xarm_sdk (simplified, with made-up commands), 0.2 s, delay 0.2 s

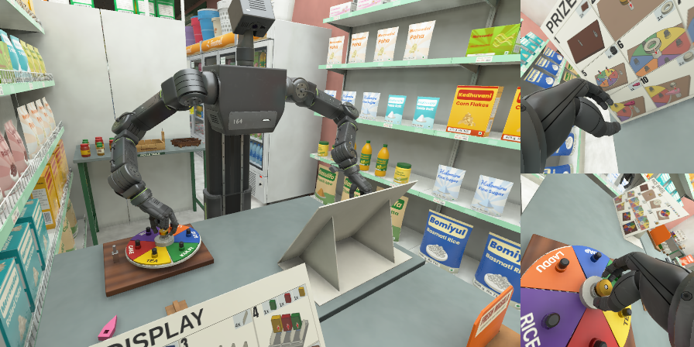R 180 -349 85, 0 -1 -100, 53 85 -1, 38, tips 12 14 105, 20 65 105, 5 65 106, -8 33 54, -19 34 46. L 378 320 122, 0 0 -100, -97 -26 0, 31, tips 13 -17 105, 20 -61 106, 6 -61 106, -9 -34 56, -18 -33 50. Base. Camera 970 -470 540, -81 49 -32, 50 86 3
right.set_servo_cartesian([179.6, -349.3, 85.5, -179.4, 0.1, 148.3])
right.set_gripper_position(399)
right.move_thumb(12.2, 14.5, 104.7)
right.move_index(19.8, 64.9, 105.4)
right.move_middle(4.9, 64.9, 105.5)
right.move_ring(-8.2, 33.3, 53.8)
right.move_little(-18.7, 33.7, 46.4)
left.set_servo_cartesian([378.1, 320.4, 121.8, -179.8, -0.2, -75.0])
left.set_gripper_position(331)
left.move_thumb(12.7, -17.2, 104.7)
left.move_index(20.4, -60.9, 105.8)
left.move_middle(5.9, -61.5, 105.7)
left.move_ring(-8.6, -33.7, 55.6)
left.move_little(-17.6, -33.0, 50.1)
base.move(0.0, 0.0, 0.0)

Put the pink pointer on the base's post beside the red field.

right.set_servo_cartesian([181.4, -350.1, 86.3, -180.3, 0.2, 204.4])
right.set_gripper_position(401)
right.move_thumb(12.2, 14.3, 104.7)
right.move_ring(-8.2, 33.3, 55.0)
right.move_little(-18.2, 33.7, 47.1)
left.set_servo_cartesian([378.3, 319.5, 121.8, -179.9, -0.1, -75.0])
left.set_gripper_position(327)
left.move_thumb(13.4, -17.1, 104.5)
left.move_ring(-8.6, -33.7, 55.5)
left.move_little(-17.3, -33.0, 50.3)
base.move(-0.2, -0.2, 0.0)
